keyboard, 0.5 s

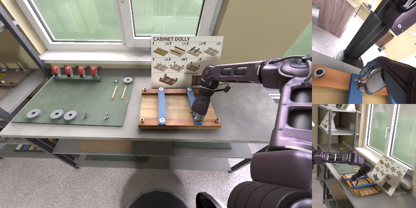R 199 482 334, -1 100 0, -41 0 -91, 19, tips 13 24 104, 20 56 106, 6 55 105, -8 34 56, -18 33 50. Base. Head -15 49. Camera 555, 0 75 66, 100 0 0

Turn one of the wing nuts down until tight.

> f6 e3
